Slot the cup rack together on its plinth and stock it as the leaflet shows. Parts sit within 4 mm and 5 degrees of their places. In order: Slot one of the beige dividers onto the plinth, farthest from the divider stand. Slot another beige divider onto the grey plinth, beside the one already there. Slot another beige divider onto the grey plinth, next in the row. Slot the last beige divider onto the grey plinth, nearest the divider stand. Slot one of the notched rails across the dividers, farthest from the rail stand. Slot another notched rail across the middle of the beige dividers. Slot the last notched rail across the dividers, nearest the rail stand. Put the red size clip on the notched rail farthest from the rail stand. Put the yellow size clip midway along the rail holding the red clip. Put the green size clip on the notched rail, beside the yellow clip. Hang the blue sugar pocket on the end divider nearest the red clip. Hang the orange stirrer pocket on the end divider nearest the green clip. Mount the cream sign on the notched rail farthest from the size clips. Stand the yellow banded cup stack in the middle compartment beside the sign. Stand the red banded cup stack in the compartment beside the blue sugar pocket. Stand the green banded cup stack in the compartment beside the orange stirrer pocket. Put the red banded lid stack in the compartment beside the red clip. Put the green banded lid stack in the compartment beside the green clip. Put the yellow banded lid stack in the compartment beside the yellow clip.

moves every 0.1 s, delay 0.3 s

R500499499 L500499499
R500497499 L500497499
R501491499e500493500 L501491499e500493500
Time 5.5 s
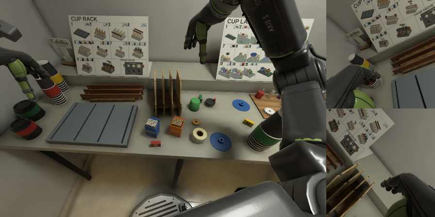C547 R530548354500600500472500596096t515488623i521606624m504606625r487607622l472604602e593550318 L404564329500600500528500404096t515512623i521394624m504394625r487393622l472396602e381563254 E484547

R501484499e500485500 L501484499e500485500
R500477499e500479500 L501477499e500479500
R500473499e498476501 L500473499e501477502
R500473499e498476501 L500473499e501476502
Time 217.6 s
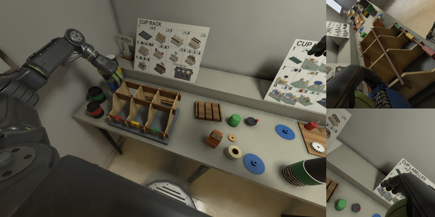C552 R599544315500600500534500594096t515488623i521606624m504606625r487607622l472604602e629547250 L440608373505599514405500532046t515486624i524425625m506425625r490458556l478459551e398566306 E520552

L506501495499501500500
L504502496
L503504498t503477496r500499499l500499500
L501505499
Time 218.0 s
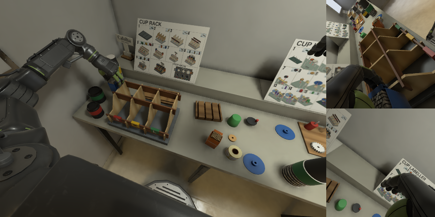C552 R599544315500600500534500594096t515488623i521606624m504606625r487607622l472604602e629547250 L441608372505599514405500532046t515486624i524425625m506425625r490458556l478459551e398566305 E520552

L501505499
L501505499
L501505499
L500505498
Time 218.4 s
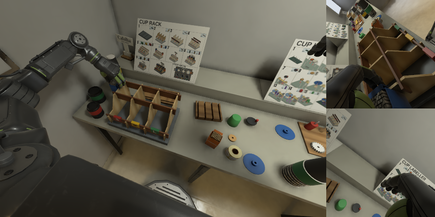C552 R599544315500600500534500594096t515488623i521606624m504606625r487607622l472604602e629547250 L442611371505599513406500533046t516486624i524425625m506425625r490457556l478458551e398567305 E520552

L500505498
L500504499
L501503499
hold
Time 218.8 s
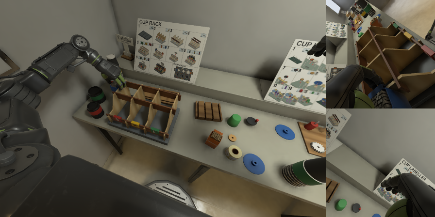C552 R599544315500600500534500594096t515488623i521606624m504606625r487607622l472604602e629547250 L443613371505599513406500533046t516486624i524425625m506425625r490457556l478458551e398568305 E520552

hold
hold
Lt500488499i500506499m500505499
Lt500499500i500501500m500501500
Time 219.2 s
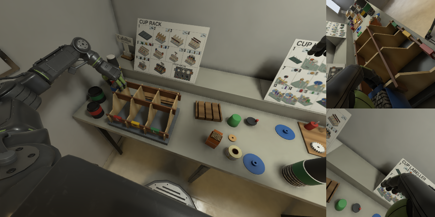C552 R599544315500600500534500594096t515488623i521606624m504606625r487607622l472604602e629547250 L443615371505599513406500533046t516486624i524425625m506425625r490457556l478458551e398568305 E520552

Lt500502500i500498500m500498500
Lt500504500i500496500m500496500
Lt500509500i500488500m500488500r500501502l500501501
Lt500511500i500487500m500487500r500502506l501502505
L500499499t500506500i500491500m500491500r500502506l500501503
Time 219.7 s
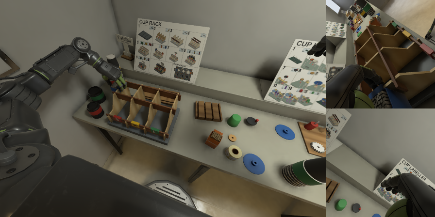C552 R599544315500600500534500594096t515488623i521606624m504606625r487607622l472604602e629547250 L443615371505599513406500533051t516489624i524423625m506423625r490457556l478458551e398568305 E520552

Lt500501500r500502504l501501505e500496501
Lr500500504l501501504
hold
Lr500499503l500501502
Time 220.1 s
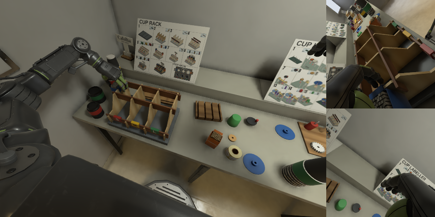C552 R599544315500600500534500594096t515488623i521606624m504606625r487607622l472604602e629547250 L443615371505599513406500533072t515498625i524410625m506411625r490460561l478460555e398568305 E520552

Lr500500502l500500501
Ll500500501
L500497498
L501495499
L501489499
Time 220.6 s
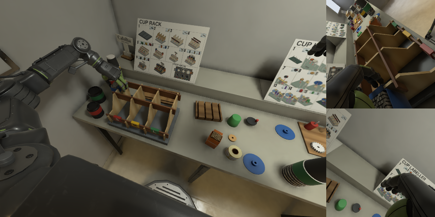C552 R599544315500600500534500594096t515488623i521606624m504606625r487607622l472604602e629547250 L443615371505599513406500533071t515497625i524410625m506411625r490459565l479461559e398567305 E520552

L501483498
L501476498
L501471498
L501468498
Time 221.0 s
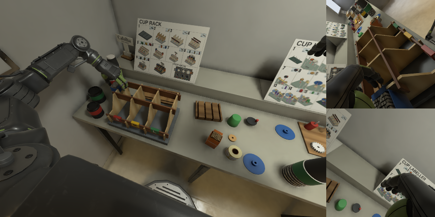C552 R599544315500600500534500594096t515488623i521606624m504606625r487607622l472604602e629547250 L443612371505599513406500533071t515497625i524410625m506411625r490460566l479461559e398567305 E520552

L500467498500500501500
L501470499
L501475499
L501481499
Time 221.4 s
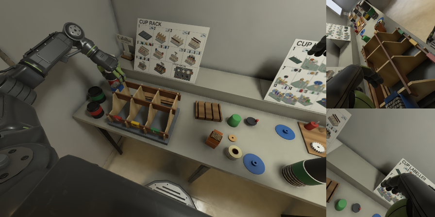C552 R599544315500600500534500594096t515488623i521606624m504606625r487607622l472604602e629547250 L443602371505599513406500533071t515497625i524410625m506411625r490460566l479461559e398564306 E520552

L500487499
L500492499
hold
hold
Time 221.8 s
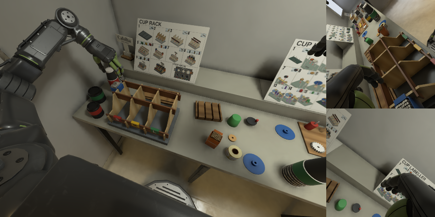C552 R599544315500600500534500594096t515488623i521606624m504606625r487607622l472604602e629547250 L443591371504599513406500533071t515497625i524410625m506411625r490460566l479461559e399561307 E520552

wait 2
R499500499501500501500
R497501501501500503500
R495502503502501505500e501501499
R492503505503501507500
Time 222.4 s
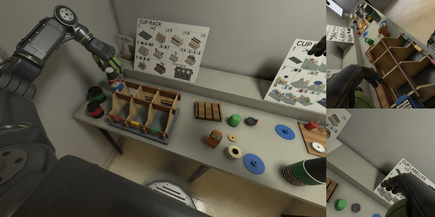C552 R599544315500600500534500594096t515488623i521606624m504606625r487607622l472604602e629547250 L443590371504599513406500533071t515497625i524410625m506411625r490460566l479461559e399561308 E520552

R489504507504501509500e502503497
R486505508505501512500
R483504509505502514500e502505496
R480504509505502517500e502505494
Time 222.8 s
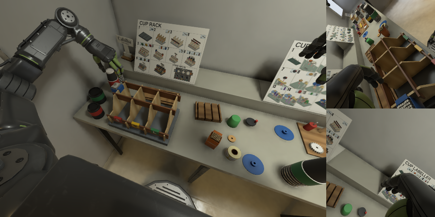C552 R596547318492600503535500594096t515488623i521606624m504606625r487607622l472604602e629549249 L443592371504599513406500533071t515497625i524410625m506411625r490460566l479461559e399561308 E520552

R478503509505503520500e503506494 Le501503501
R476502509505503523500e503508495
R474499509505504526500e503507493 Le500496500
R473501508503505529500e503509492 L501501498500500500500
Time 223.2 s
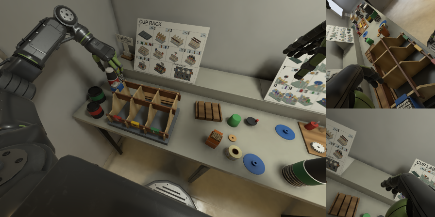C552 R587546322470595511537501593096t515488623i521606624m504606625r487607622l472604602e630548247 L443590371504599513406500533071t515497625i524410625m506411625r490460566l479461559e399560308 E520552

R472498507502505531500e503510493
R472491506501506534500e503509492
R474491504498506538500e503509491 L500498499
R477489503496506541500e503510489
